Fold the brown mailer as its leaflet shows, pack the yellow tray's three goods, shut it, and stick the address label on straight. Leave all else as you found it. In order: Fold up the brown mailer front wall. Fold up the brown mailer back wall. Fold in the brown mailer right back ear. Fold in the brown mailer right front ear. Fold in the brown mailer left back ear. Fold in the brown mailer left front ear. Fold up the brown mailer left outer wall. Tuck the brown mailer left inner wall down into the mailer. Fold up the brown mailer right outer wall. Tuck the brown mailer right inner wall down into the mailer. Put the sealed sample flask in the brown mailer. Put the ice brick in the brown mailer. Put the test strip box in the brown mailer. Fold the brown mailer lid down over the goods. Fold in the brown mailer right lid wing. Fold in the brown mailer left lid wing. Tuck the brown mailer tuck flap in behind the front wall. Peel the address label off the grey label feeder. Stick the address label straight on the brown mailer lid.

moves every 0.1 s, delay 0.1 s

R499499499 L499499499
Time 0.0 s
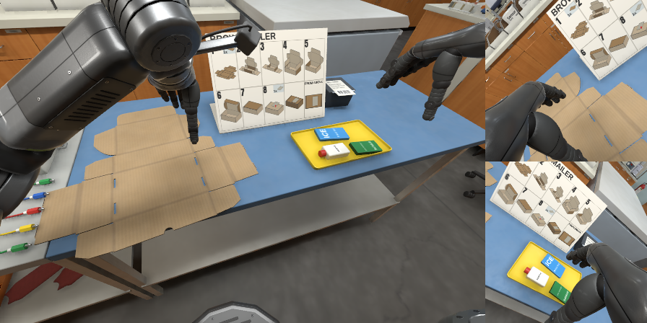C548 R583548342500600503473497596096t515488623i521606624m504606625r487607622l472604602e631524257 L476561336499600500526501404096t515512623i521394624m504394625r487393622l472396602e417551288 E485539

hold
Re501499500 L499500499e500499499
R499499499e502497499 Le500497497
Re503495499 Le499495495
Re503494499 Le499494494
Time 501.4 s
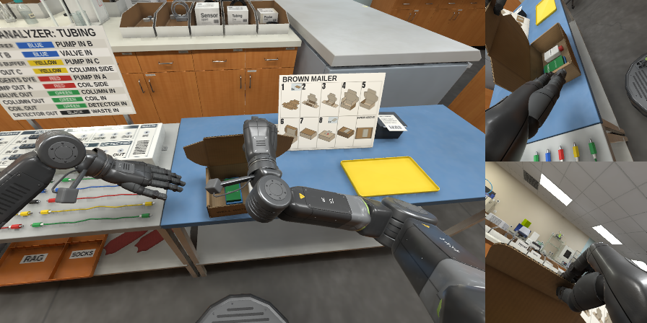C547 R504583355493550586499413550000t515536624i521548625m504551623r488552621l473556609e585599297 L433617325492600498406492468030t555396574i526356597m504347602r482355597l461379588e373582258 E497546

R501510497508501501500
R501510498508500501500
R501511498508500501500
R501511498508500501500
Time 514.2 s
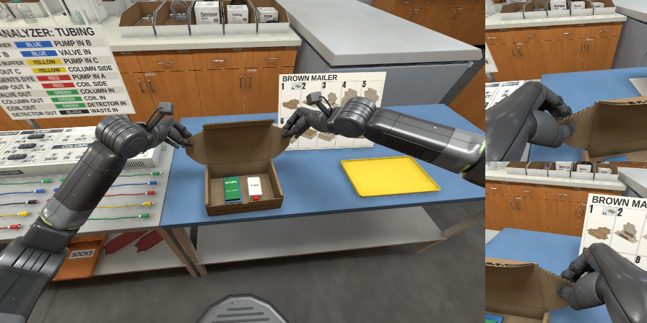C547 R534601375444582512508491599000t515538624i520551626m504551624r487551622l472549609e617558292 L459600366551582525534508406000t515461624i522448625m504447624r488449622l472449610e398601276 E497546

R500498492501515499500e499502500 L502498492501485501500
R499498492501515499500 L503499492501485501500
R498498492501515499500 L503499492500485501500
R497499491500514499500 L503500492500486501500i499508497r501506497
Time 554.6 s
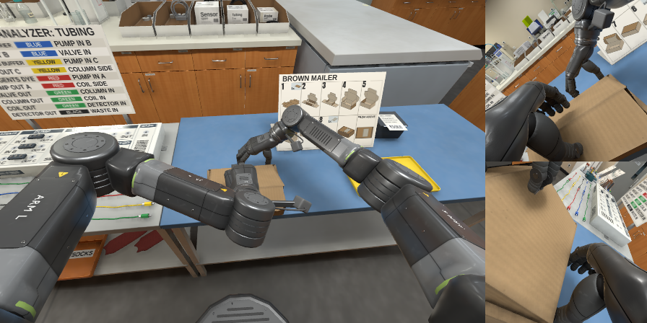C547 R510633369487599493401487494073t515503625i521590625m504591625r488591621l473592608e577582310 L503612331496593535509536407060t514492624i521418626m504418625r487417621l472415610e431566311 E497546

L500504501506500501500t501498500
Ri500500501 L499504503506500500500t502496500
L499504504505499500500
L499504504t502495501
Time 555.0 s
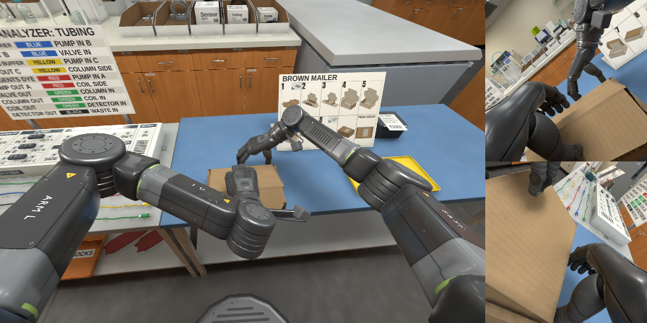C547 R510633369487599493401487494073t515503625i521591626m504591625r488591621l473592608e577582310 L503614332495590543509543410060t514493624i521418626m504418625r487417621l472415610e433567311 E497546

Ri501501500 L499503505502500500500t502494501
Rt500505500i501499500m500499500 L499503504
Rt500510500i500496500m500497500 L499501503t502493500
Rt501511500i500495500 Lt502493500
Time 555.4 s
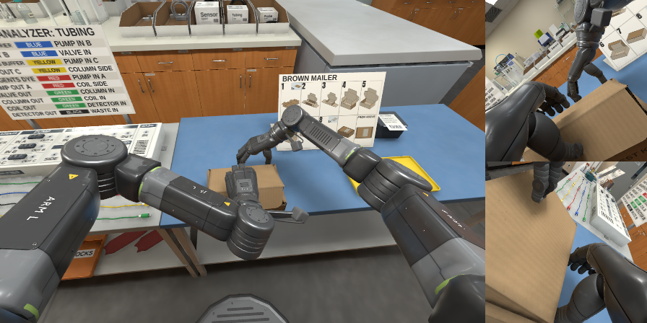C547 R510633369487599493401487494071t515505625i521591626m504590625r488591621l473592608e577582310 L503615334495589544508545411059t515492625i521418626m504418625r487417621l472415610e433567311 E497546

Rt501506500i500495500 Lt502492500
Rt501499500i501498500m500501500
Rt500495500i501500500
Rt500494500i501501500 L499497502499499500500t502492499
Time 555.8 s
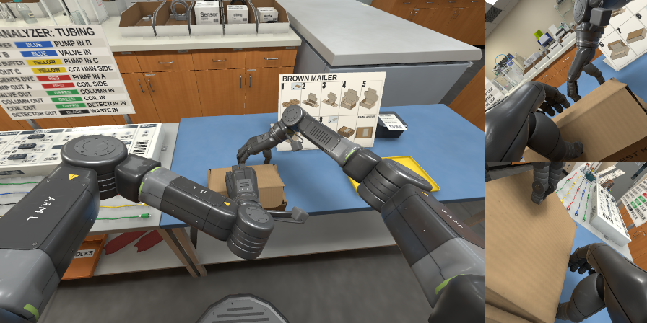C547 R510633369487599493401487494063t515511625i520588626m504589625r488591621l473592608e577582310 L503615334495590544508545411058t515490625i521418626m504418625r487417621l472415610e433567311 E497546

Rm500501500 L499494503498499500500t501492499
Rt501496500i501501500 L498492505497500500500
Rm500501500 L498492505497500499500
Ri501502500 L498493505496500499500t501493500
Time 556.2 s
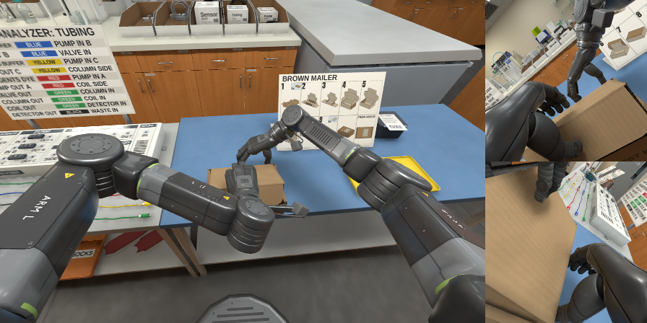C547 R510633369487599493401487494068t514506625i520588626m504590625r488591621l473592608e577582310 L503613335495591540509541409056t516489624i521418626m504418625r487417621l472415610e431566311 E497546

Rt501498500 L499494505497500500500e497493501
L499495505497500500500e497493501
L499497505e497495500
L498499505
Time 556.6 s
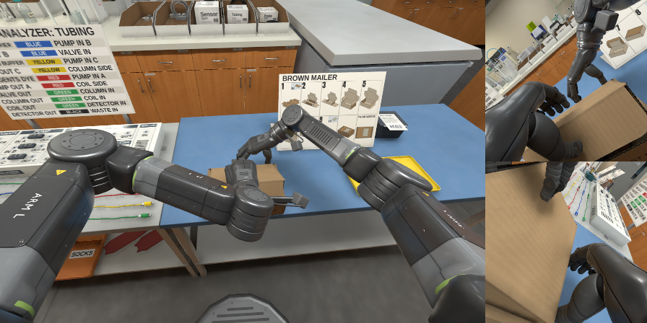C547 R510633369487599493401487494070t514505625i520589626m504590625r488591621l473592608e577582310 L503611336496593536509536407056t515489624i521418626m504418625r487417621l472415610e430564311 E497546

L498500505
L498502504
L498504503
hold
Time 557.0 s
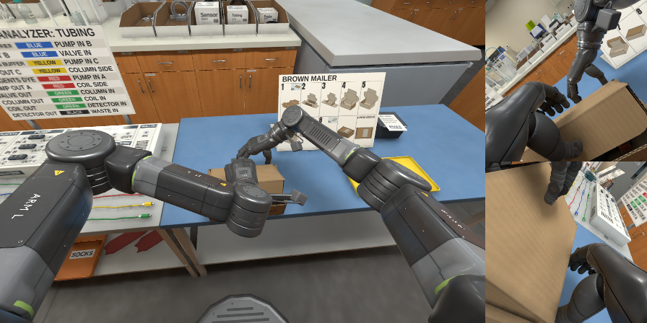C547 R510633369487599493401487494070t514505625i520589626m504590625r488591621l473592608e576582311 L503613337496593536509536407055t516488624i521418626m504418625r487417621l472415610e429565311 E497546

L499502502t500493500
hold
Lt500494500
Lt500495500
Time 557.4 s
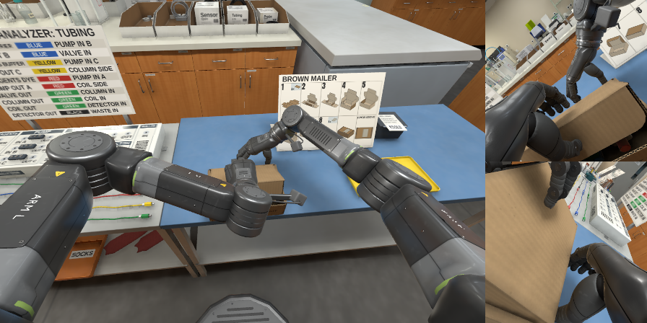C547 R510633369487599493401487494070t514505625i520589626m504590625r488591621l473592608e576582310 L503613338496593536509536407055t515487624i521418626m504418625r487417621l472415610e429565311 E497546

hold
L499502500
L499504499t500496501
L499506498
L499506498
L499507498501499500500t500496500
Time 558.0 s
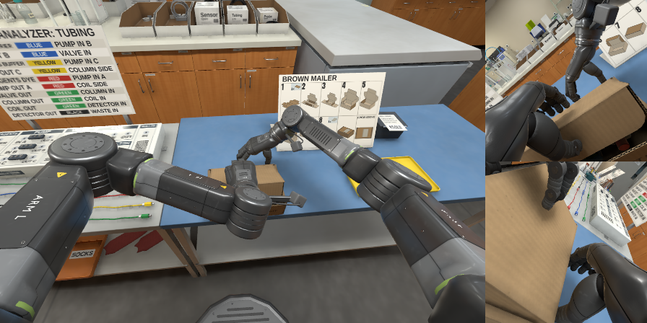C547 R510633369487599493401487494070t514505625i520589626m504590625r488591621l473592608e576582310 L503615337496593536509536407055t515488625i521418626m504418625r487417621l472415610e430566311 E497546

L499507498
L499506498502500500500
L499505499t500497499
L499506498503500500500
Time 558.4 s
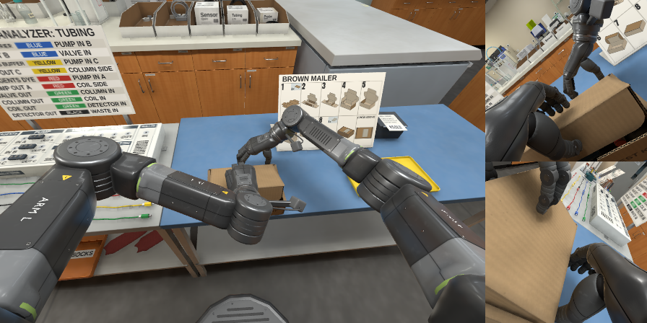C547 R510633369487599493401487494070t514505625i520589626m504590625r488591621l473592608e576582310 L503617336496593537509538408055t515488625i521418626m504418625r487417621l472415610e430568311 E497546

L499506498
L499506498503500501500
Rt501499500 L499506498503500501500
L499506498504500500500
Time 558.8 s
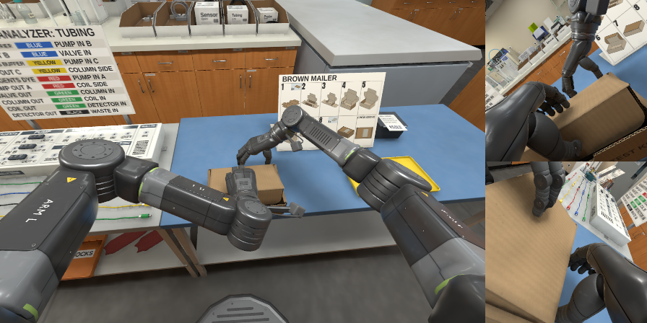C547 R510633369487599493401487494070t514505625i520589626m504590625r488591621l473592608e576582310 L503619336496592539509540409055t515488624i521418626m504418625r487417621l472415610e431569310 E497546

L498504499504499500500t500497500e503501501
hold
L499500500
Lt500497500
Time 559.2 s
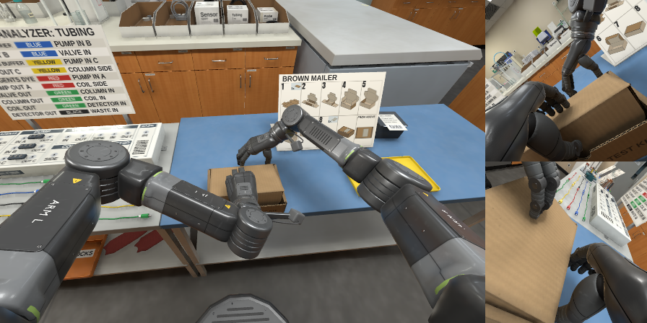C547 R510633369487599493401487494070t514505625i520589626m504590625r488591621l473592608e577582310 L503621335495590543509544410056t515489624i521418626m504418625r487417621l472415610e433570310 E497546

hold
L498500500500500500500
L499500500497500500500
L500501501494500500500
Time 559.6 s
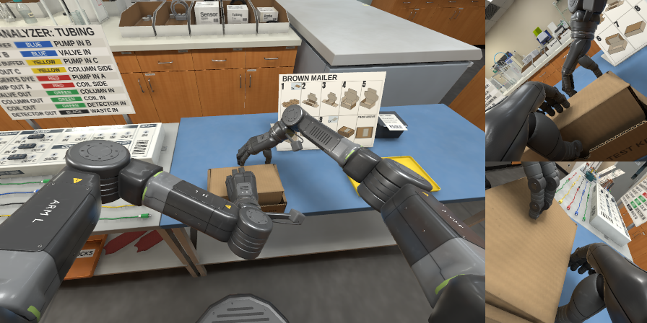C547 R510633369487599493401487494070t514505625i520589626m504590625r488591621l473592608e577582310 L503621335495591542509542410056t515489624i521418626m504418625r487417621l472415610e432570310 E497546

L500500501492499499500
L500499500491499499500
L499499499491500499500
L500500499491500499500
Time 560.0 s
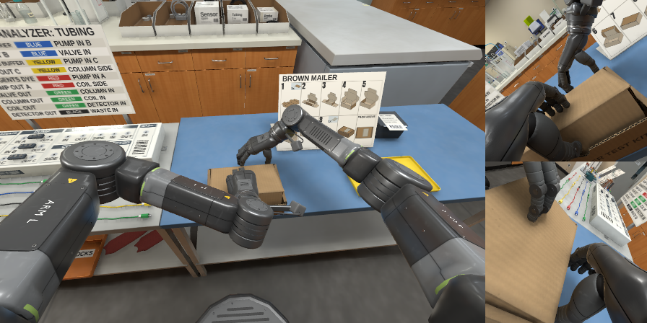C547 R510633369487599493401487494070t514505625i520589626m504590625r488591621l473592608e577582310 L503621335496594533510533406057t514489624i521417626m504417625r487417621l472415610e431570310 E497546

L500503498491500499500
L500504498492500499500t501498501
L500505497493500499500i500501500e496499499
L500506497494500499500t501501500m500502500
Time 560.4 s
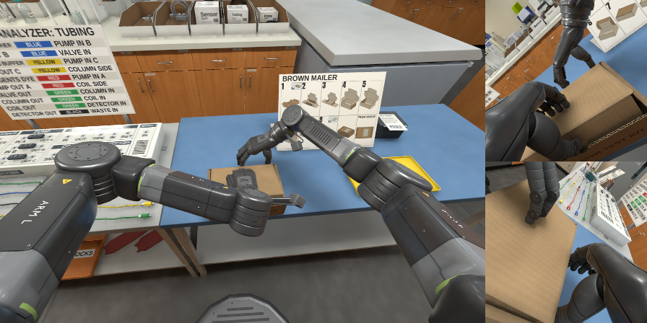C547 R510633369487599493401487494071t515504625i520589626m504590625r488591621l473592608e577582310 L503623334497598522511522403055t515487625i521417626m504417625r487417621l472415610e429570310 E497546

L500507497495501499500t500502500
L500507498496501499500
L499506498m500502501
L499506498498500500500
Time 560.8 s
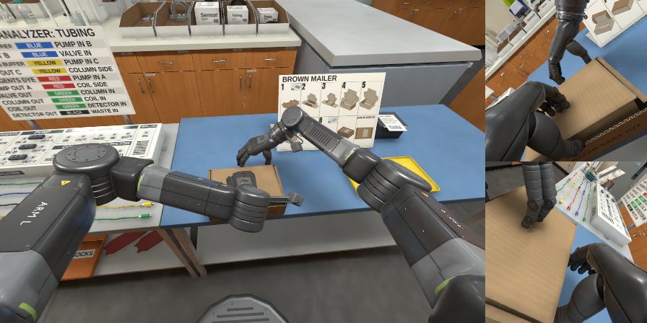C547 R510633369487599493401487493071t515504625i520590626m504590625r488591621l473592608e577582310 L504625333498598517510518402056t515488625i521418626m504417625r487417621l472415610e429571309 E497546

L499506498
L500505498
L500505498
L499505498
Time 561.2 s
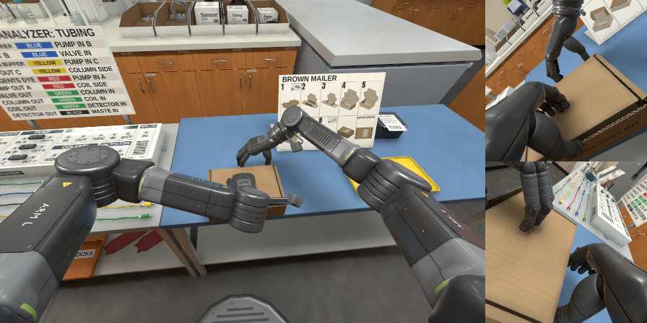C547 R510633369487599493401487493071t515504625i520590626m504590625r488591621l473592608e577582310 L504627333497599517510517402056t515489625i521418626m504418626r487417621l472415610e429572309 E497546

L499505498
L499505498
L499499499500500500500t500501499m500501500
hold
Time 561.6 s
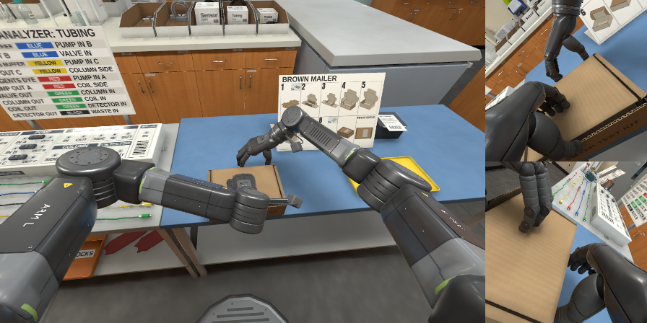C547 R510633369487599493401487493071t515504625i520590626m504590625r488591621l473592608e577582311 L504628333498599517510517402056t515488625i521418626m504417625r487417621l472415610e429573309 E497546

hold
Lt499500500
Lt499500500
hold
R500499500t500499500 L500499499499500500500
R499498503i501501500
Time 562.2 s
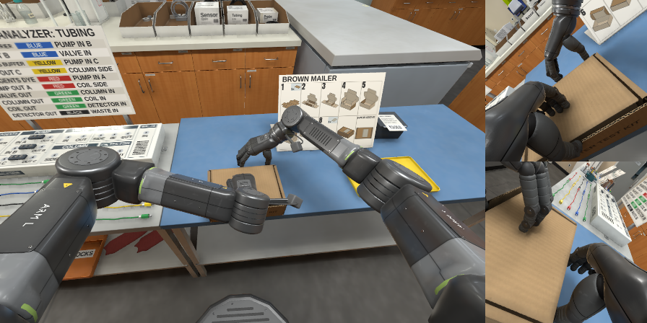C547 R510633369487599493401487493071t515504625i520590626m504590625r488591621l473592608e577582310 L503627333497599517510517402056t515489624i521418626m504418625r487417621l472415610e429572309 E497546

R499496506 L499499500m500500499
R498494509 L499499501
R498491511 L499499504
R499488512 L499499506m500499501
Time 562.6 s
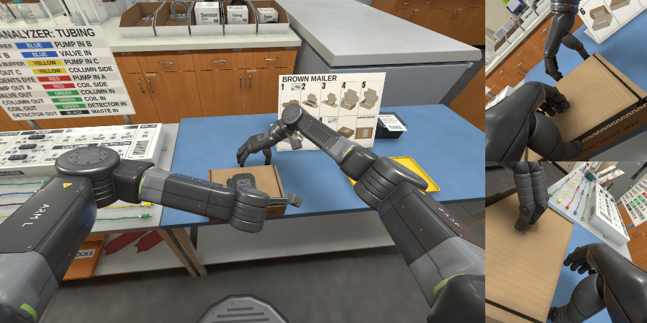C547 R510632372487599493401487493072t515504625i521591626m504590625r488591621l473592608e573580312 L503627334497599516510516402056t515489624i521418626m504418625r487417621l472415610e428572309 E497546

R501484513 L498499509t501499501
R504481512 L498500510
R507476511 L498500510
R512473509 L498500509t500498500
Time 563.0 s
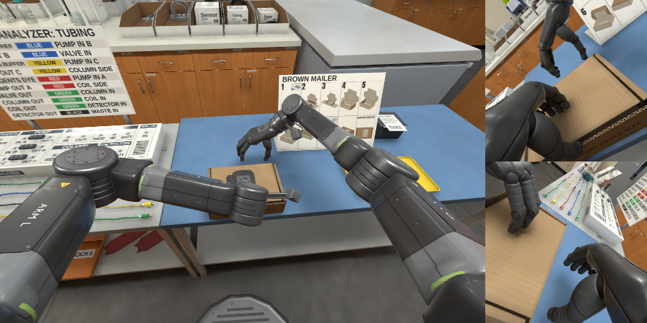C547 R511626377487599493401487493072t515504625i521591626m504590625r488591621l473592608e569575315 L503627337497599516510516402057t515490625i521418626m504418625r487417621l472415610e428572309 E497546

R515473507 L499500509
R511482503 Lt500497500i500502500m500501500r500505500l500504500
R505492500 Lt500492499i500504499m500502499r500507500l500506500
hold
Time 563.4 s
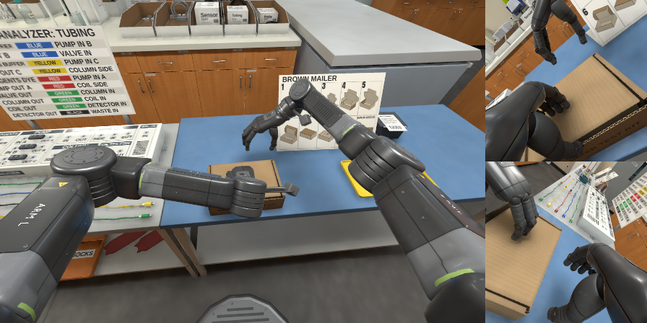C547 R515618380487599493401487493072t515504625i521591626m504590625r488591621l473592608e570571316 L503627340497599516510516402057t515490625i521418626m504418625r487418621l472416610e427572309 E497546

Lt500495500i500502500m500502500
Lt500501500i500499500
Lt500502500m500500501
Lt500501500i500497500m500499500r500493500l500495500
L499498497t500503500i500497500m500498500l500494500
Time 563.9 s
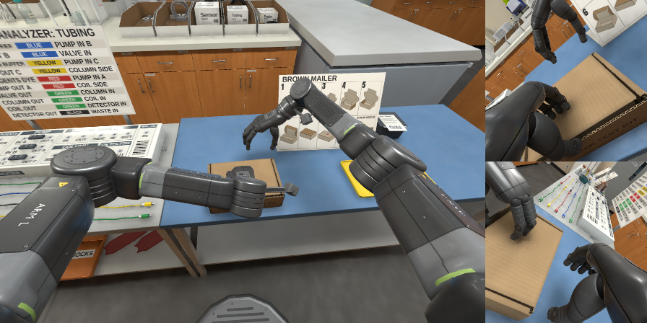C547 R515618379487599493401487493072t515504625i521591626m504590625r488591621l473592608e570571316 L503627340497599516510516402051t515486624i521421625m504420625r487424621l472421610e427572309 E497546

L499494495m500497500
L498487494
L495480494m500499500e494488502
L486474495e485484500
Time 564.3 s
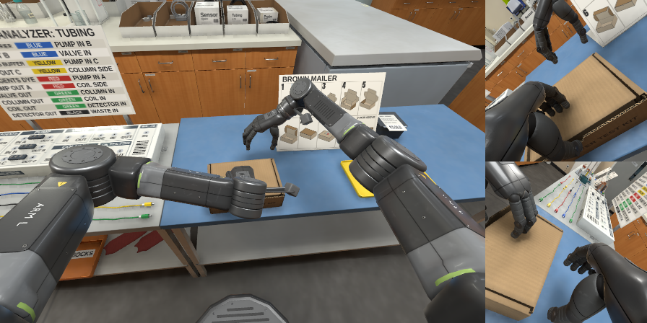C547 R515618379487599493401487493072t515504625i521591626m504590625r488591621l473592608e570571316 L503626339497599516510516402056t515489624i521418625m504417625r487417621l472415610e427571309 E497546

L479474496e479483498
L483482497
hold
L499498499
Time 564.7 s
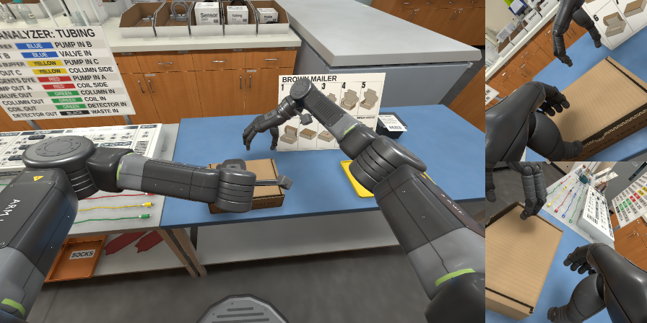C547 R516618379487599493401487493072t515504625i521591626m504590625r488591621l473592608e570571316 L497617338498599516510516402056t515489624i521418625m504417625r487417621l472415610e421565309 E497546

hold
hold
hold
hold
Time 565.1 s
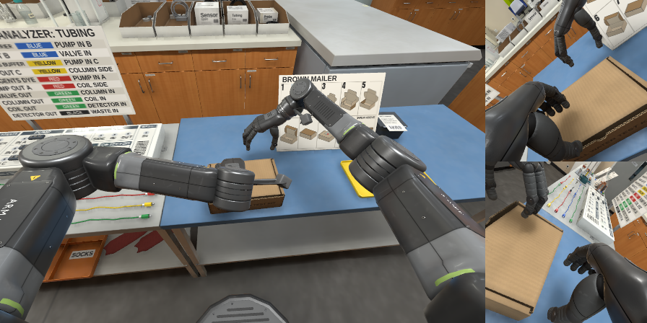C547 R515618379487599493401487493072t515504625i521591626m504590625r488591621l473592608e570571316 L496617338497599516510516402056t515489624i521418625m504417625r487417621l472415610e421565309 E497546

L499499498
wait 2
R501498499t500499500 L499499499i500499500
R506497499501503501500i500499500 L496498500500502500500l500499500
R514495499503506503500t500501500r500499500l500499500 L492497500500505500500t500502500i500497500m500498500r500498500l500498500
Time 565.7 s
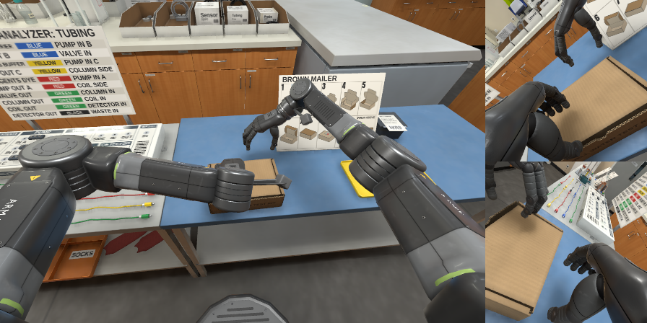C547 R516618379487599493401487493072t515503625i521591626m504590625r488591621l473592608e570571316 L496617337497599516510516402056t515489624i521418625m504417625r487417621l472415610e420565309 E497546

R525494499505510505500t500504500m500499500 L488495500499508500500
R533492498506513506500t500501500i500499500r500498500e549510481 L484494500499510500500t500503500m500498500r500498500l500498500
R537491498506515506500t500502500i500498500m500498500 L482494501499512501500i500498500m500498500r500498500
R538492498506515506500t500507500i499495500m500497500r500498500l499502499 L481495501499512501500t500502500m500498500r500498500l500498500
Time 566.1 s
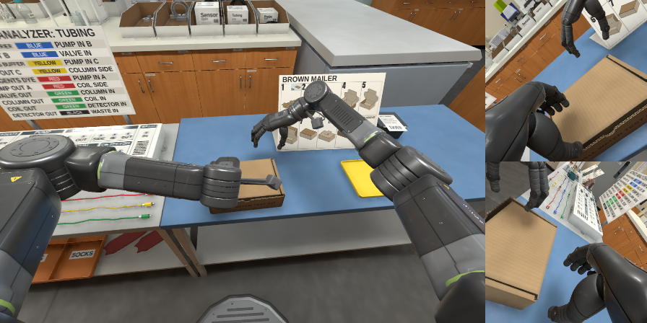C547 R526615380481598502402480507070t515505625i521590626m504589625r488590621l474588609e589575308 L491615338499599515499515401061t515491624i521415625m504415625r487415621l472412610e410562305 E497546

R537494498507514507500t500501500i499500500m500499500 L482496501498512501500t500502500i500498500m500498500r500497500
R536496499507514507500t500505500i500498500m500498500r500498500l499502499 L482497501498512500500t500502500i500498500m500498500l500498499
R533498499507515507500t500498500i501500500m500500501l499503499 L482497501499512500500t500503500i500497500m500497500r500497500l500497499e472490484
R531499498506515507500i500498500m500499501r500498500l499502499 L480497501499512500500m500498500
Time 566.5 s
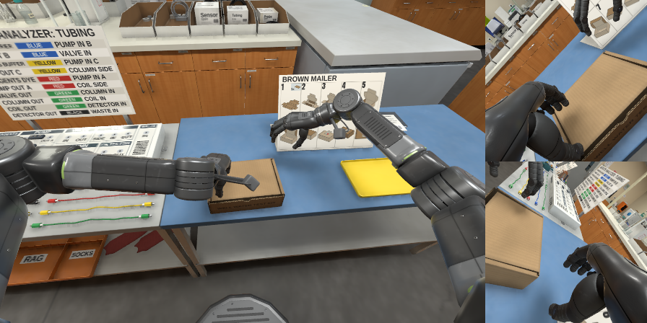C547 R538613380474596514407472521064t515509625i521588626m504587625r488588621l473587610e601579300 L485614338500599513484513402065t515493624i521413625m504413625r487412621l472412610e402560301 E497546

R529500497506515506500i500499500m500499500l499502499 L480497501499512501500t500503500i500497500m500497500r500497500l500495498
R527499497507514506500t500500499i500499500 L480497501498512501500l500497499
R526499497507514506500t500504500i500499500r500499500l499502499e523503472 L481497502499512501500t500503500i500497500m500497500r500498500l500496499
R527499497507515507500t500501500i500499500m500499500r500498500l499504499e522501472 L481497502499512500500
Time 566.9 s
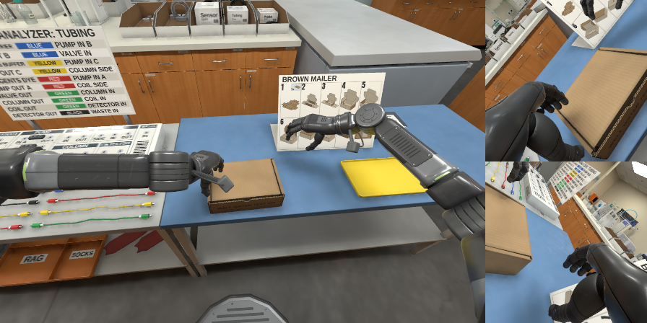C547 R550613380470591528415461537064t515508625i521586626m504586625r488587621l473585610e612582289 L478613339501599511468511406071t515496624i521410625m504410625r487409621l473410609e391556294 E497546

R527500498506515507500t500503500i500498500m500498500l499502499 L482498501499512500500t500503500i500497500m500497500r500497500l500496499
R526500498507515507500t500500499l499503499 L482498501498512501500
R525499498507514506500t500504500m500499500l500500499 L481499501498512501500t500503500i500497500m500497500r500497500l500496499
R525499498507514506500t499500500i500499500m500498500r500499500l499504499 L481499501498512501500
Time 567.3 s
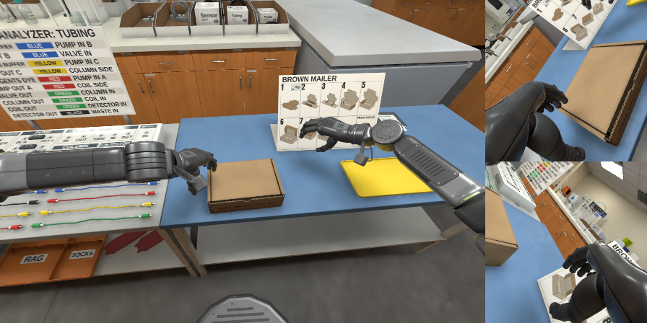C547 R562613381469584544430449550059t515511624i521584626m504584625r488585621l473584610e621583276 L471613340501600509451508413077t515499624i521407625m504407625r487406621l473406607e382553286 E497546

R526500498506515506500t500500501i500499500m500499500l499502499 L481500500499512501500t500504500i500497500m500497500r500497500l500498499
R527500498507515506500i500498500m500498500r500498500l499504499 L481501500499511501500t500502500
R526499498507515506500t500504500m500499500l500498499 L482502500499511500500t500503500i500497500m500497500r500496500l499496498
R526500499507514507500t500501500i500498500m500498500r500498500l500500499 L482502500498512500500r500498500
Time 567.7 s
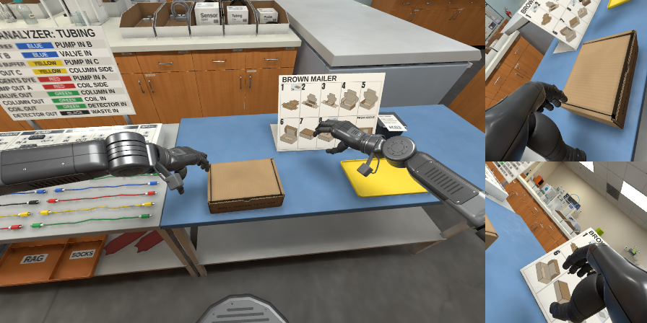C547 R571613381472578555444440557058t515511625i521583626m504583625r488584621l473587610e624583269 L464613340501600507439506421084t515503624i521404625m504404625r487403621l473405607e379551281 E497546

R526501499507514507500t500503500i500498500l500497499 L482503501498512501500t500503500i500497500m500497500r500497500l499495498
R526502499506515506500t500508499i500495499m500497499r500498500l500498500 L482503502499512501500e496494493
R527502500506515506500t500501500i500499500m500499500 L483504502499512501500t500503500i500497500m500496500r500496500l499495497
R530502503507515506500t500505499i500497500m500498500r500498500l500498500 L482504502499512500500m500498500r500498500
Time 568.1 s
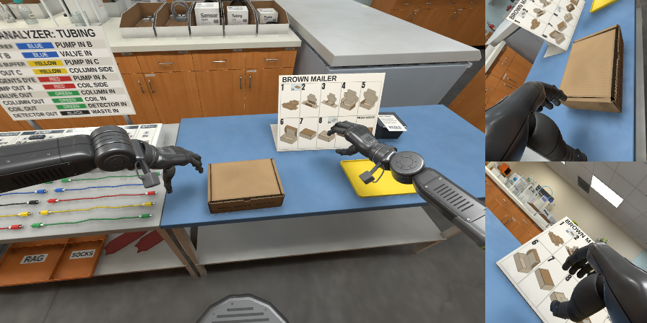C547 R583614381478570568464429561048t515517624i521579625m504580625r488581621l473584609e625588260 L457615340501600505426504433091t515506624i521400625m504400625r487400622l472401605e375549277 E497546

R531507504507515507500t500497500i500501500e485534486 L482505502498512501500t500503499i500497500m500496500r500496500l500497498
R531506505507515506500t500499500i500499500m500498500r500498500l500498500 L482504502499512501500m500498500r500498500
R530507506507515506500 L483504501499512501500t500503499i500498499m500496500r500496500l500495497
R529506506507514506500m499500500r500498500l500498500 L482504501499512500500t500502500i499500500m500499500r500499500l499496498
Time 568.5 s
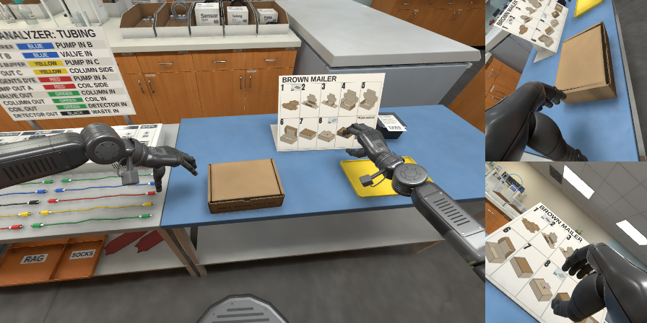C547 R596616383487561578482421559048t515516624i521579625m504579625r488580621l473582609e618601255 L450617341501600503416502446096t515509624i521396625m504397625r487396622l473401605e374551275 E497546

R524507505505512505500i500499500m500499500 L485504500499510501500t501503499i500498499m500497500r500498500l499495497
R517505504504509503500 L489503500499508501500
R509502503502506502500 L494501500
hold
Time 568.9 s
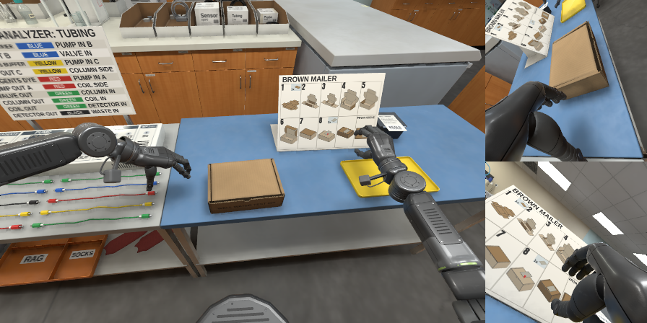C547 R605618385495556583495417556047t515516624i521578625m504578625r488578621l473580609e610610255 L445618341501600501410501456096t515513623i521398625m504394625r487394622l472399604e374552274 E497546

hold
hold
hold
Lt505497502i500494498
R500499500 Lt534477502i502483493m500492499r500497499l499496498
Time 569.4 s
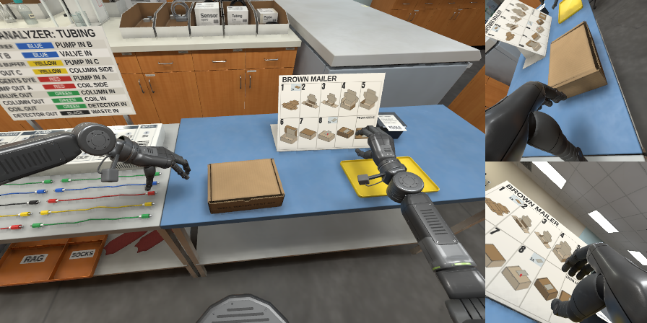C547 R606618386496555583497417555047t515516624i521578625m504578625r488578621l473580609e609610255 L444619341500600501410501457096t516512622i521398625m504393625r487393622l472399604e374552274 E497546

Lt557446489i503474487m501479495r499488496l498497498
Lt553420469i504470480m501465486r497475488l494490493
Lt516411454i504475479m501468484r496472484l491486488
Lt487434462i503482483m500479487r497481487l491485487
